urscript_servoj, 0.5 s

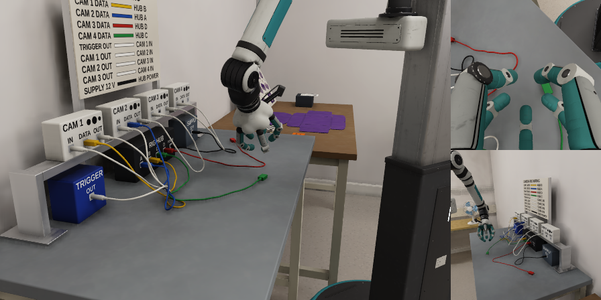R joints -94 69 81 -24 67 -18, 127 461 120, 41 -50 -76, -47 59 -65, 45, tips 0 -31 146, 29 -9 146, 18 25 146, -18 25 146, -29 -10 146. Torso joints 930. Base. Camera -748 1036 401, 85 -45 -29, -47 -88 0
servoj([-1.6320, 1.1964, 1.4053, -0.4227, 1.1770, -0.3220])
rq_move(182)
set_thumb([0.000, -0.031, 0.146])
set_index([0.029, -0.009, 0.146])
set_middle([0.018, 0.025, 0.146])
set_ring([-0.018, 0.025, 0.146])
set_little([-0.029, -0.010, 0.146])
set_torso([0.930])
set_base([0.000, 0.000, 0.0000])

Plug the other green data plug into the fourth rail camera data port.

servoj([-1.6076, 1.3156, 1.3090, -0.3581, 1.1874, -0.2627])
rq_move(160)
set_thumb([0.000, -0.037, 0.146])
set_index([0.035, -0.012, 0.146])
set_middle([0.022, 0.030, 0.146])
set_ring([-0.022, 0.031, 0.146])
set_little([-0.036, -0.012, 0.146])
set_base([0.000, 0.000, -0.0002])
